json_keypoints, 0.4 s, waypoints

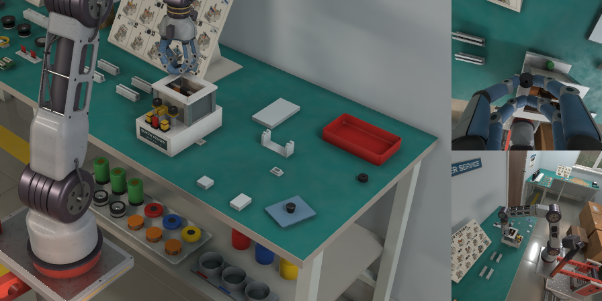R 798 84 153, -7 -2 -100, 25 -97 1, 17, tips 18 -17 146, 18 16 146, -18 5 141, -18 -5 142. Base. Camera -389 -1053 1100, 62 51 -59, 64 -76 2
{"arm": {"points": [806.3, 86.9, 272.8, 792.9, 102.0, 153.0, 802.4, 65.8, 153.2], "thumb": [18.2, -17.0, 145.8], "index": [18.4, 16.5, 146.0], "middle": [-18.4, 4.9, 141.5], "ring": [-18.4, -5.1, 141.8]}, "base": [0.0, 0.0, 0.000]}

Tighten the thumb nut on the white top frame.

{"arm": {"points": [806.6, 88.8, 274.8, 797.9, 99.6, 155.1, 797.2, 76.8, 155.2], "thumb": [18.3, 9.3, 132.7], "index": [18.4, -20.0, 125.0], "middle": [-18.4, -17.9, 127.8], "ring": [-18.4, 17.9, 128.1]}, "base": [0.0, -0.1, 0.000]}
